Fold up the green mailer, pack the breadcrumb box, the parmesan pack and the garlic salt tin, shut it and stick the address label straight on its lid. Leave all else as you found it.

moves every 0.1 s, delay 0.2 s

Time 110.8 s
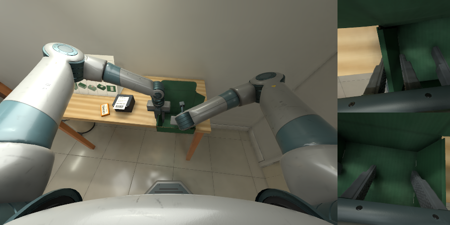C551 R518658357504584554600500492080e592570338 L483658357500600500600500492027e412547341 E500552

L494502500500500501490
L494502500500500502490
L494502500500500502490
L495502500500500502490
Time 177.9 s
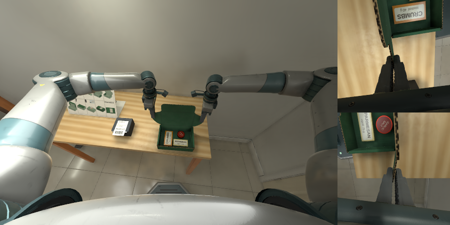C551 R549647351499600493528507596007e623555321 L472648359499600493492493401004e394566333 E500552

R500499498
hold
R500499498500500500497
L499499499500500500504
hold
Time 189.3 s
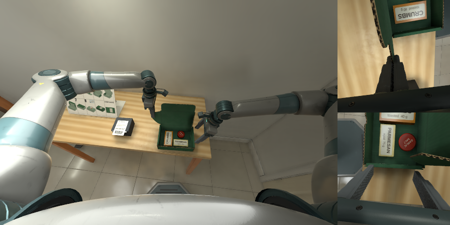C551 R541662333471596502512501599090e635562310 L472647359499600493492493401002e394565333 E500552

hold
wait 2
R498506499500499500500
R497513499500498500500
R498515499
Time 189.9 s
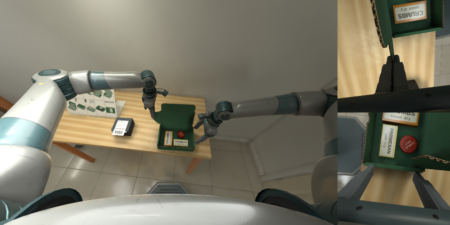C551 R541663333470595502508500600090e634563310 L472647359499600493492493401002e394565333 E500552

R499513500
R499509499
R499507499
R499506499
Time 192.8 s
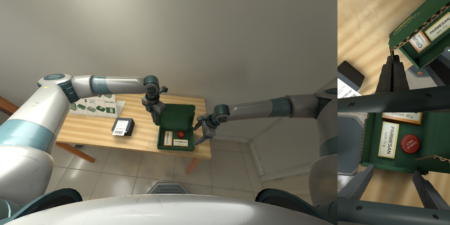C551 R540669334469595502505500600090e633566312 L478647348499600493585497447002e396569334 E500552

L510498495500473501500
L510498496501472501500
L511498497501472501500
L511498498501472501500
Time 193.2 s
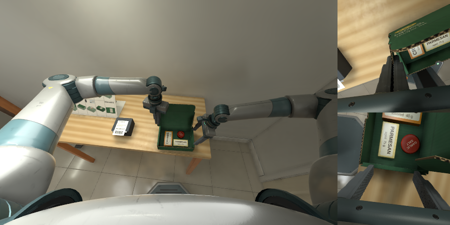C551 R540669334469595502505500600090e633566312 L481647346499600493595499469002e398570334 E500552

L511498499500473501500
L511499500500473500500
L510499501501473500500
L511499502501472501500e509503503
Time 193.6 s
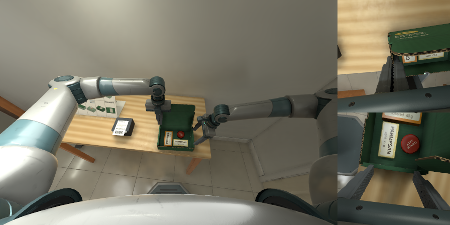C551 R540669334469595502505500600090e633566312 L485647346499600492600501502002e402573335 E500552

L511499502501472501500
L511498503501472501500
L510499504501473501500
L510498505501473501500
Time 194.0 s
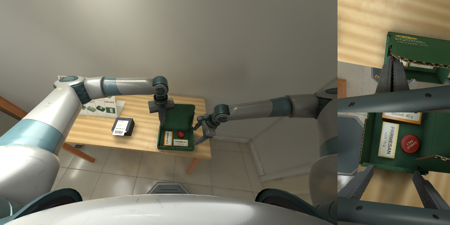C551 R540668334469595502505500600090e633566312 L488646346499600492595503531002e405573336 E500552

L510498505501473501500
L509498506501473501500
L509499507501473501500
L508499508501473501500
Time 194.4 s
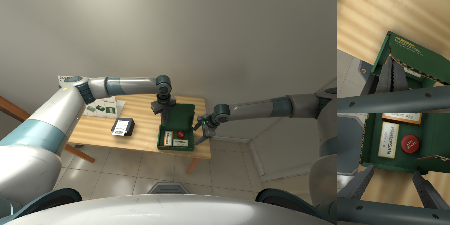C551 R540668334469595502505500600090e633566311 L491646348499600492585505553002e408574337 E500552

L507499508501474501500
L505498506501480500500e505500501
L502498503
L501498502502494499500
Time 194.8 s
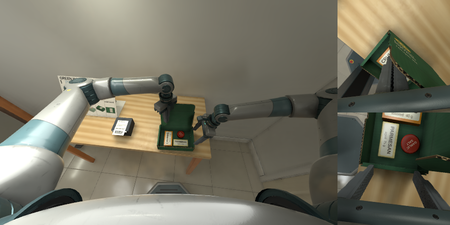C551 R540668334469595502505500600090e633566311 L494646350499600492567507574002e411576337 E500552

L501499501
hold
hold
L501499501501496499500
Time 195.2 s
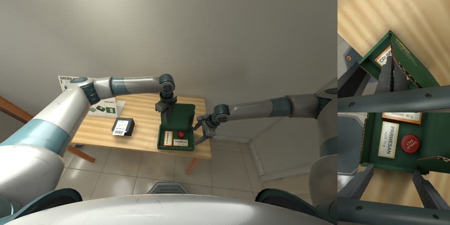C551 R540669334469595502505500600090e633566312 L494647351499600492562507578003e412576338 E500552

L502499501501495499500
L502499502501495499500
hold
L502499501502497498500
L501499500502499498500
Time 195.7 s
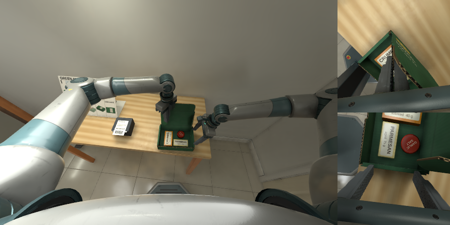C551 R540669334469595502505500600090e633566312 L494647351498600491560508579004e412576338 E500552

L499499498502506498500
L497498496502514497500
L495498494501520497500
L492498492500523497500
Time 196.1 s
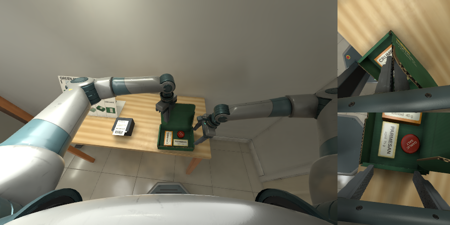C551 R540669334469595502505500600090e633566312 L494647351499600492562507578003e412576338 E500552

L491497492500525497500
L490497492500526497500
L489497493500526497500
L489497493500526497500
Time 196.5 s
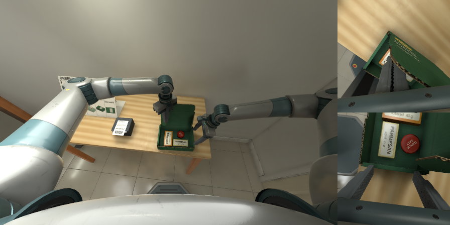C551 R540669334469595502505500600090e633566311 L492646349499600493578505563002e410575337 E500552

L489498494500526497500e488494498
L488498495500526497500
L488498496500526497500
L489499497500525498524
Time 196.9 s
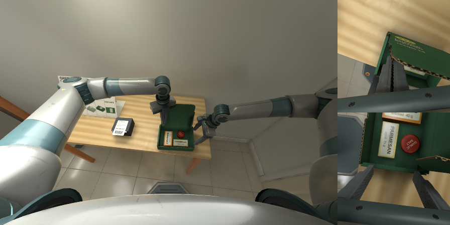C551 R540668334469595502505500600090e633566311 L489646347499600493592503538002e406574336 E500552

L492499498500518498500
L495499498
hold
hold
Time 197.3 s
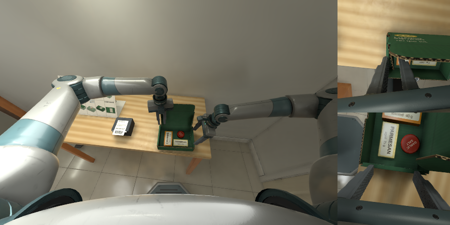C551 R540668334469595502505500600090e633566312 L486646346499600493599501512026e403572336 E500552

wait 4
L500500500
hold
hold
hold
L499481492501503498500
L498464486502507496509
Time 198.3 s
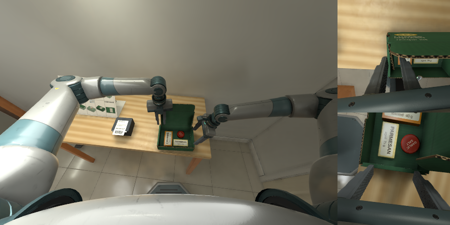C551 R540668334469595502505500600090e633566312 L486646346500600493600501509026e402572336 E500552

L497457487502512494500
L497463492502515492500
L497471497501517492500
L498475500501518492500
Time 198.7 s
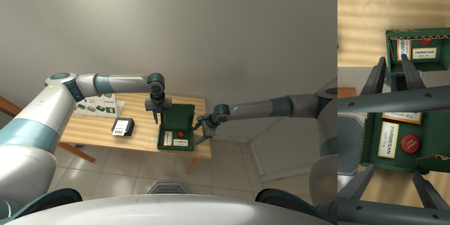C551 R540668334469595502505500600090e633566312 L486638343503600495600497504035e400569335 E500552

L498477501501518492500e484488495
Re495501504 L499477501501518492500
L499477501502518491500
L499478501502518491500
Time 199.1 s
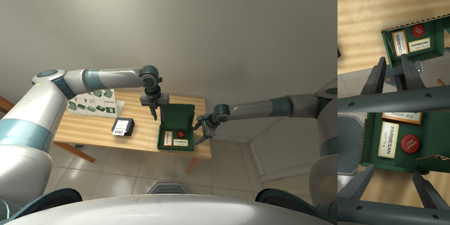C551 R540668334469595502505500600090e633566312 L485630343510599495598489485035e394565334 E500552

L499480503503519491500
L499482506504521491500
L500484509506522491500
L501485510506522490500
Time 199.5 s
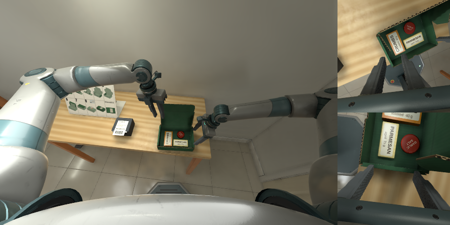C551 R540669334469595502505500600090e633566312 L485623344520598494591480463035e388562331 E500552

L501485510507522490500
L500485509507522490500
L500485509507522490500
L500485509507523490500
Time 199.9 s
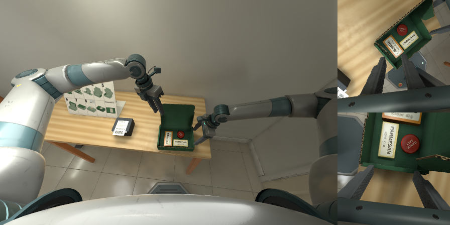C551 R540669334469595502505500600090e633566312 L485619346527596495579475444035e385562329 E500552

L501485509507523490500
L501485509507522490500
L502489509508521491500
L504493510509520491500
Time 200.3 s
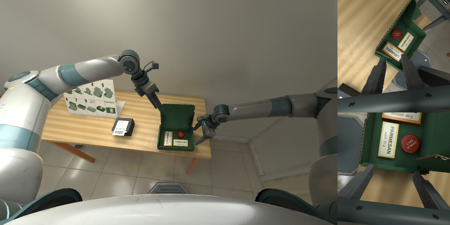C551 R540669334469595502505500600090e633566312 L485614349537593494557472423035e380563326 E500552

L505496511510520491500
L506497512510519491500
L506498512510519491500
L506498512510519491500
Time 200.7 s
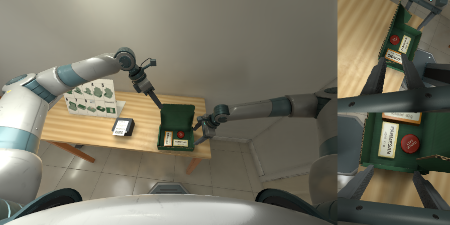C551 R540669334469595502505500600090e633566312 L486612352543590493539475411035e379565325 E500552

L507498511511519491500
L506498512511519491500
L507498511511519491500
L506498511510518492500
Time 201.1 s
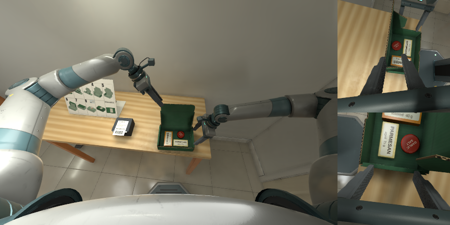C551 R540669334469595502505500600090e633566312 L488611356550586493517482403035e379568324 E500552

L504498507507513494500
hold
L501499501502503498500
hold
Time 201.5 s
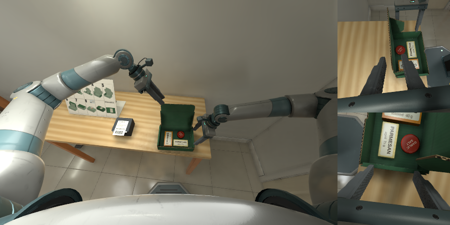C551 R540669334469595502505500600090e633566312 L490611360556582492497492400035e379571324 E500552

hold
hold
L512516498500500500485
L523532497500500501477e517516507
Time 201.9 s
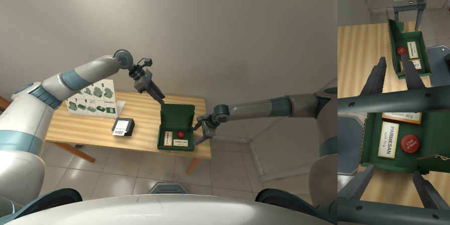C551 R540669334469595502505500600090e633566312 L490611360557581491494493400035e379572324 E500552

L531544495
L531543495
L522531496
L512517497
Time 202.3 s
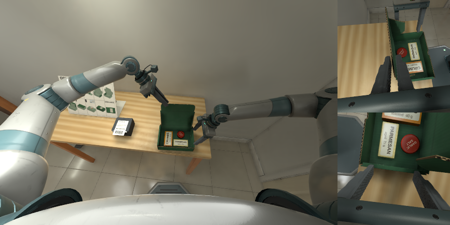C551 R540669334469595502505500600090e633566312 L497621359557582491494493400012e385577326 E500552

hold
L501502499500500499488
hold
hold
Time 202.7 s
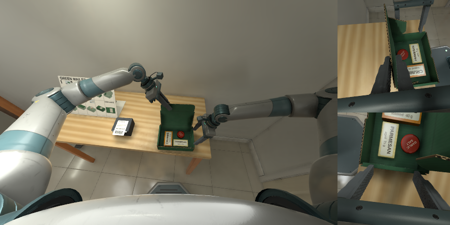C551 R540669334469595502505500600090e633566312 L500625359557582491494493400005e387580326 E500552

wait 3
L500500497508500499500
L500500496517500499500
L500501494523500498500
L500501493526501498500
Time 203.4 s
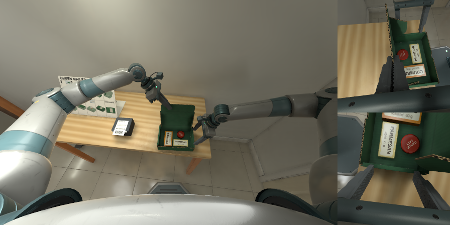C551 R540669334469595502505500600090e633566312 L500625359557582492495494400002e386580326 E500552

L500502493527501498500
L500502493528501498500
L500503494528501498500
L500503494528500498500
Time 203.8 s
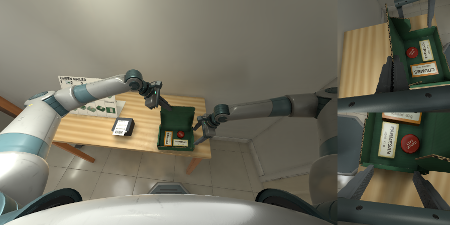C551 R540669334469595502505500600090e633566312 L500626357558580513495520402002e381581322 E500552

L500504494527500498500
L501504494527500498500
L501504495527501498500
L501505495527501498500
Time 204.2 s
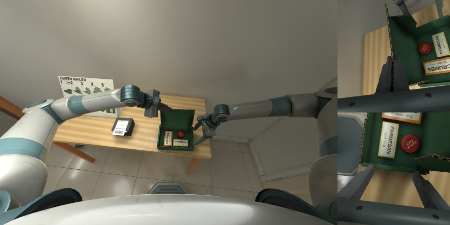C551 R540669334469595502505500600090e633566312 L500626355559572536495547412002e377588317 E500552

L501505496527501498500
L501505496527501498500
L500505496527501498500e496538466
L500506497527501498500
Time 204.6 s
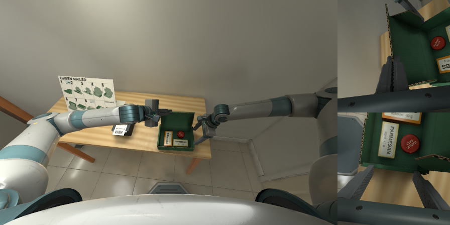C551 R540669334469595502505500600090e633566312 L500627354560558555496571429002e376599309 E500552

L501506497528501498500
L501506498528500498500
L501506497527500498500
L500506497527500498500
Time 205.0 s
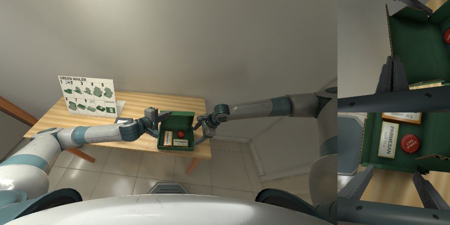C551 R540668335469595502505500600090e633566312 L500629353561536570498590456002e375615294 E500552

L500505498527500499500e504531458
L500505498526500499500
L500504498519500499500
hold
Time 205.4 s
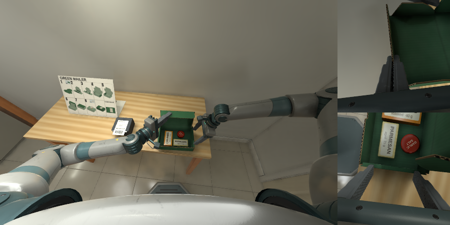C551 R540668335469595502506500600090e633566312 L500631352562516577500598480002e375623284 E500552

hold
L500500500502499500500
hold
hold
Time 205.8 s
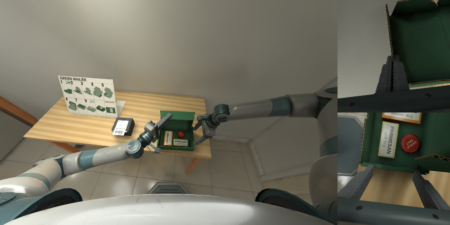C551 R540669335469595502506500600090e633566312 L500632352563503578500600496002e376628277 E500552

L500497501493499500500
L500496501486499501500
L500494501479499501500
L501494501478499501500
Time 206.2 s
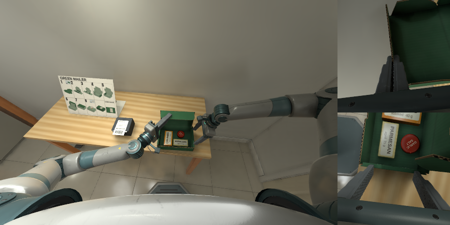C551 R540668335469595502506500600090e633566312 L500632352562506578500600493002e376626280 E500552

L501494501477500501500
L501494501477500501500e499470538
L501495501477500501500
L501495501477500501500
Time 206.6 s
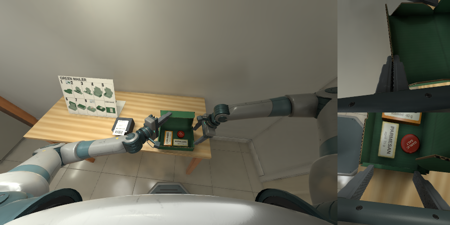C551 R540669335469595502506500600090e633566312 L500630353561526574498595468002e375617292 E500552

L501495502477500501500
L501495501477500501532
L501496501483500501500
hold
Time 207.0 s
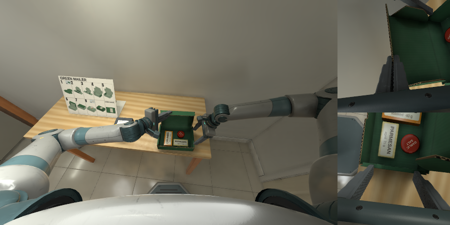C551 R540669335469595502506500600090e633566312 L500629353561543567497585448002e376610300 E500552

hold
L500497498498500500500
L503492491494497502500e510491515
L506486483489495505500
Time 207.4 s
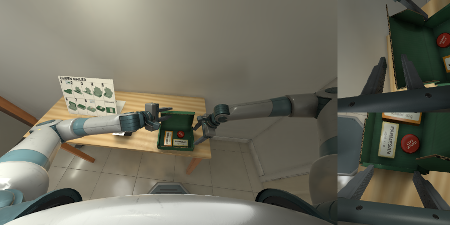C551 R540669334469595502506500600090e633566312 L500628353561553560496577436034e376604306 E500552

L509480476485493508500
L510476473482492511514
L510475477481491513500
L509474484481491515500
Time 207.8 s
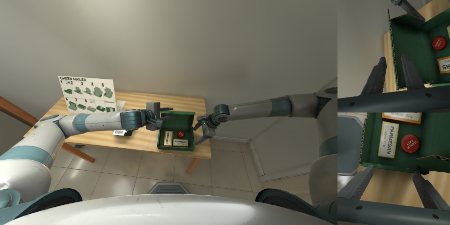C551 R540669335469595502506500600090e633566312 L502624349555562556497569428034e384599315 E500552

L509476498481491516500
L510478511482491517500
L511485522481492517500
L512493528482492518500
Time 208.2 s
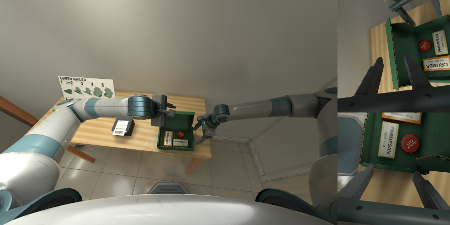C551 R540669334469595502506500600090e633566312 L505617345540579547495553415048e401588330 E500552

L510502525483493518500e545464524
L509508519485494518500e542461520
L507512514487495518500e538459518
L505512511488495517500e537461514
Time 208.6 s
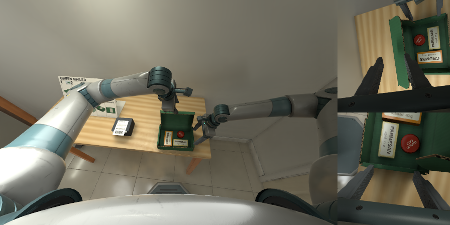C551 R540669334469595502506500600090e633566312 L509615353520592532494534406048e416576339 E500552

L503509508492496512500
hold
hold
L499500499500500501500
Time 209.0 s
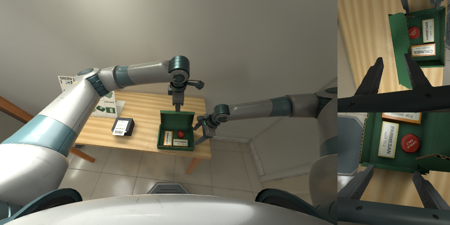C551 R540669334469595502506500600090e633566312 L510618356504598522494522403048e424568342 E500552

hold
hold
L499508500
L498515498
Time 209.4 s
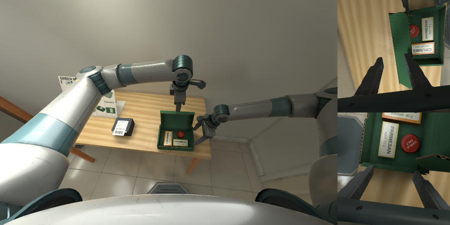C551 R540669334469595502506500600090e633566312 L510619356501598521494521402048e426567342 E500552

L497519488
L497517477
L497516468e497510498
L496516465e497503499
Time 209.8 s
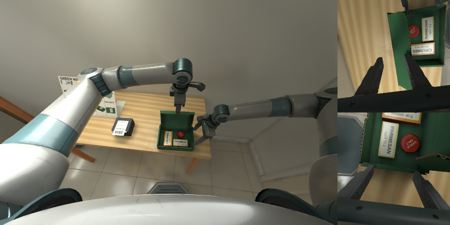C551 R540669334469595502506500600090e633566312 L510622356501598521494521402048e426569342 E500552

L496519465e498498500
L496521467
L497524469499501500500
L497526471
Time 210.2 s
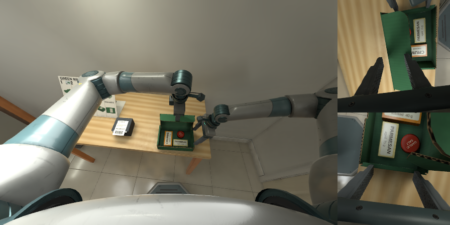C551 R540669334469595502506500600090e633566312 L510628345501598521494521402048e425571341 E500552

L497527474
L497527477
L498520484
hold
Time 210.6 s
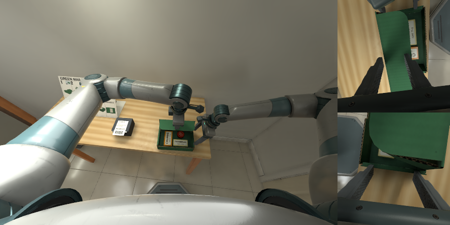C551 R540669334469595502506500600090e633566312 L509635337502598521494521402048e425575341 E500552

hold
hold
hold
hold
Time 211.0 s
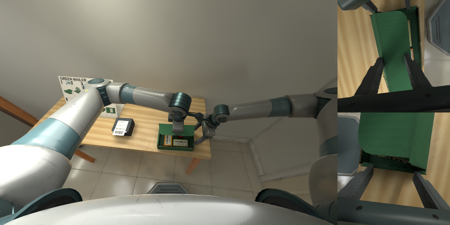C551 R540669334469595502506500600090e633566312 L509640333502598520494520402048e426578340 E500552

L499508495
L498515491
L498521488
L498524488501500500500
